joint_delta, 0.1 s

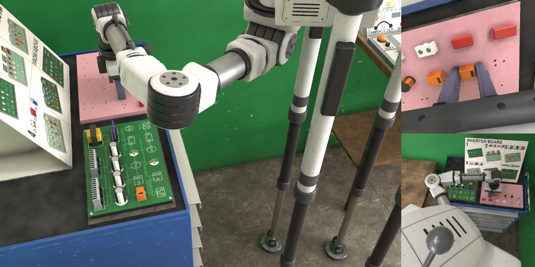R joints -64 99 87 126 -99 -88 -81, 628 3 986, 0 0 -100, -32 95 0, 26. Torso joints 683. Base. Camera 308 914 1732, 8 -71 -70, -100 -10 -2

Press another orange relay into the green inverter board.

R500500500500500500500474 B500500500
